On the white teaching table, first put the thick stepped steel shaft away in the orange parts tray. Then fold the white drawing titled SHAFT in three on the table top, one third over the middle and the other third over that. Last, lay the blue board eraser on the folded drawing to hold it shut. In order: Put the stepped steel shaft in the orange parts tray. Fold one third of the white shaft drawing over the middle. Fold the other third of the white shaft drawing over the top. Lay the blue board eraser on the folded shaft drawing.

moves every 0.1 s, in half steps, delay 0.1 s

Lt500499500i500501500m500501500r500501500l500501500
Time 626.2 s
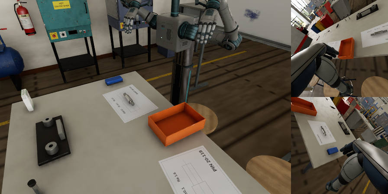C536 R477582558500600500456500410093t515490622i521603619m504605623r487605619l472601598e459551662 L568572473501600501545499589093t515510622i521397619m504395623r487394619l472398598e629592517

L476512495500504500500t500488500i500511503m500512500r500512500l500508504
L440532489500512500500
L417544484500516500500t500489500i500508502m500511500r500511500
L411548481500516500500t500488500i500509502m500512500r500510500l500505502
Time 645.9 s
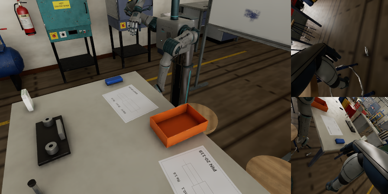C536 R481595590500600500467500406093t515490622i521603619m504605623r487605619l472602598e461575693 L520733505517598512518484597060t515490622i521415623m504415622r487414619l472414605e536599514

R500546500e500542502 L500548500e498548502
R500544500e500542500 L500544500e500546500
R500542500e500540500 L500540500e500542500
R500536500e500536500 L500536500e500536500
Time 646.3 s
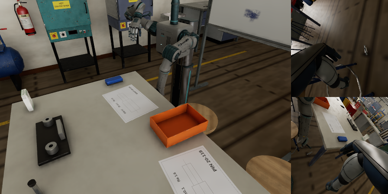C536 R481606590500600500467500405093t515490622i521603619m504605623r487605619l472602598e461584693 L520743505517598513519484597060t515490622i521415623m504415622r487414619l472414605e536609514

R500536500e500536500 L500536500e500538500
R500534500e500536500 L500536500e500536500
R498534500e500536500 L500536500e500536500
R498534500e500536500 L500534500e500534500
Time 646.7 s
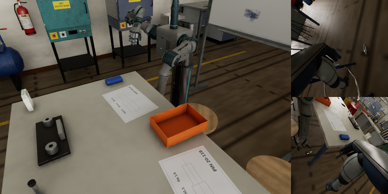C536 R481614590500600500467500405093t515490622i521603619m504605623r487605619l472602598e461592693 L520751505517598513518484597060t515490622i521415623m504415622r487414619l472414605e536617514

R500536500e500536500 L500534500e500534500
R500536500e500536500 L500536500e500536500
R500536500e500536500 L500536500e500538500
R500536500e500536500 L500536500e500536500
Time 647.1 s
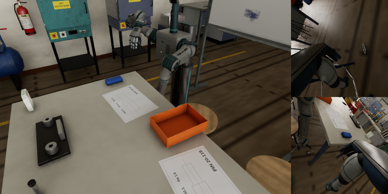C536 R481622590500600500467500405093t515490622i521603619m504605623r487605619l472602598e461600693 L520759505517598513518484597060t515490622i521415623m504415622r487414619l472414605e536625514

R500538500e500536500 L500538500e500538500
R500534500e500534500 L500536500e500536500
R500532500e500532498 L500532500e500532500
R500534500e500534500 L500534500e500534500
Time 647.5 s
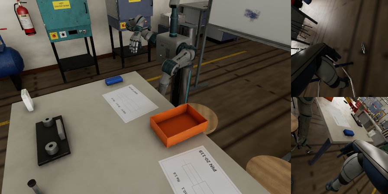C536 R481630590500600500467500406093t515490622i521603619m504605623r487605619l472602598e461608693 L520767505517598513519484597060t515490622i521415623m504415622r487414619l472414605e536633514

R500534500e500534500 L500534500e500534500
R500532500e500532498 L500532500e500532500
R500530500e500532498 L500530500e500530500
R500534500e502534500 L500534500e500534500
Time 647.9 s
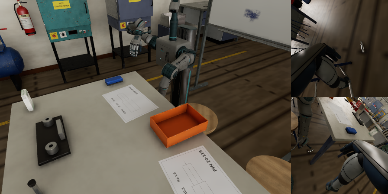C536 R481637590500600500467500405093t515490622i521603619m504605623r487605619l472602598e461616693 L520774505517598513519484597060t515490622i521415623m504415622r487414619l472414605e536640514

R500538500e502538500 L500538500e500538500
R500542500e500542500 L500542500e500542500
R500542500e500542500 L500542500e500542500
R500544500e500542500 L500544500e500544500
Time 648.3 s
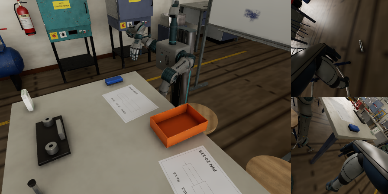C536 R481645590500600500467500405093t515490622i521603619m504605623r487605619l472602598e461624693 L520783505517598513518484597060t515490622i521415623m504415622r487414619l472414605e536648514

R500540500e500540500 L500540500e500540500
R500540500e500540498 L500538500e500538500
R500540500e500540500 L500540500e500540500
R500538500e500538500 L500540500e500540500
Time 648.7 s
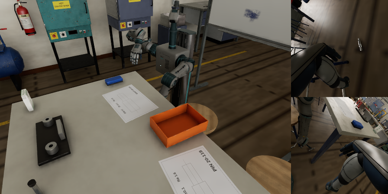C536 R481654590500600500467500406093t515490622i521603619m504605623r487605619l472602598e461633693 L520792505517598513519484597060t515490622i521415623m504415622r487414619l472414605e536657514

R500536500e500536498 L500536500e500536500
R500538500e500538500 L500538500e500538500
R500538500e500538498 L500538500e500538500
R500538500e500538500 L500536500e500538500
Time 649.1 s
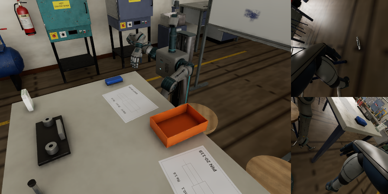C536 R481663590500600500467500405093t515490622i521603619m504605623r487605619l472602598e461641693 L520800505517598512519484597060t515490622i521415623m504415622r487414619l472414605e536666514

R500538500e500538500 L500536500e500538500
R500540500e500538500 L500540500e500540500
R500536500e500536500 L500538500e500538500
R500534500e500536498 L500534500e500536500
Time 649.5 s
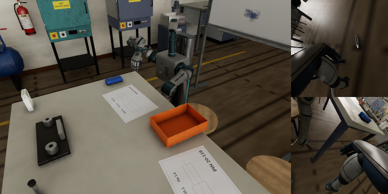C536 R481671590500600500467500405093t515490622i521603619m504605623r487605619l472602598e461650693 L520808505517598512518484597060t515490622i521415623m504415622r487414619l472414605e536674514

R500536500e500538498 L500536500e500536500
R500540500e500540500 L500540500e500540500
R500540500e500540500 L500542500e500542500
R500538500e500538500 L500538500e500538500
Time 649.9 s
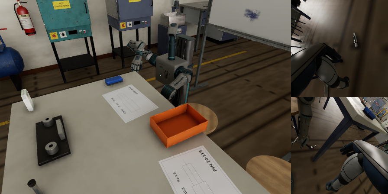C536 R481679590500600500467500405093t515490622i521603619m504605623r487605619l472602598e461658693 L520817505517598513518484597060t515490622i521415623m504415622r487414619l472414605e536683514

R500532500e500536498 L500532500e502532498
R500526500e500532498 L500524500e502526498
R500520500e500524498 L500520500e500520500
R500514500e500514500 L500512500e500514500
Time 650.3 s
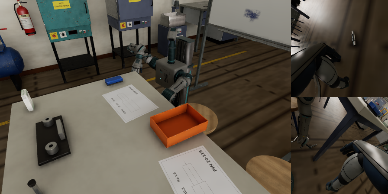C536 R481687590500600500467500406093t515490622i521603619m504605623r487605619l472602598e461666693 L520824505517598513519484597060t515490622i521415623m504415622r487414619l472414605e536690514

Re500508500 L500506500
hold
L500502500
hold
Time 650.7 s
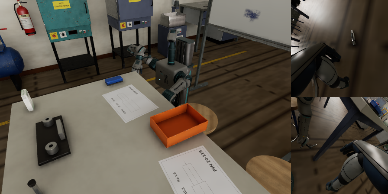C536 R481688590500600500467500406093t515490622i521603619m504605623r487605619l472602598e461668693 L520826505517598513519484597060t515490622i521415623m504415622r487414619l472414605e536691514

hold
hold
L500500498500498500500
L499498488496494498500
L497492472492490498500
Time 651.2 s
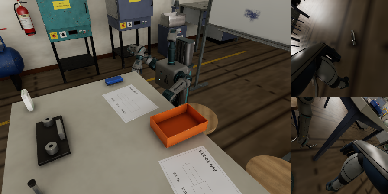C536 R481688590500600500467500405093t515490622i521603619m504605623r487605619l472602598e461668693 L520826505517598512517485597060t515490622i521415623m504415622r487414619l472414605e536691514

L496486458490484497500
L493478444486476497500
L491470433482472497500e483484515
L488460427480466499500e479482519
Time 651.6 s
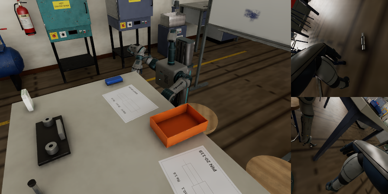C536 R481688590500600500467500405093t515490622i521603619m504605623r487605619l472602598e461668693 L519822494517598506503494600060t515490622i521415623m504415622r487414619l472414605e535690515

L482452425480462501500e479478521
L478446427482458503500e479480521
L473442433482458505500e481480521
L467436438484456507500e481480523
